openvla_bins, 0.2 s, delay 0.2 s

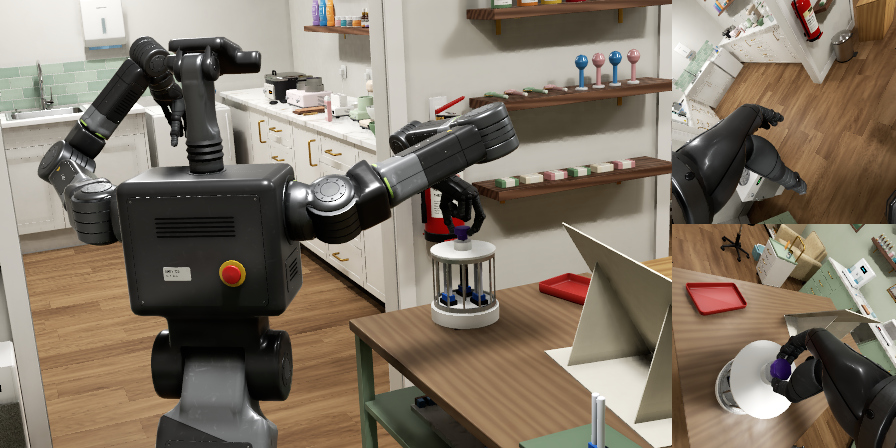R 274 10 2001, 7 97 25, 90 5 -44, 27, tips 16 26 124, 24 68 125, 6 68 124, -10 40 63, -21 39 57. L -355 -202 2133, 7 97 25, -19 26 -95, 96, tips 15 12 123, 21 -106 124, 4 -106 125, -13 -107 122, -28 -104 102. Base. Camera 1625, -7 -97 -25

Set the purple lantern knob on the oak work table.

128 129 128 123 44 108 31 130 134 123 127 125 126 128 125 126 128 128 127 128 128 127 129 128 128 128 128 128 255 128 128 128 128 128 128 128 128 128 128 128 128 128 128 128 128 128 128
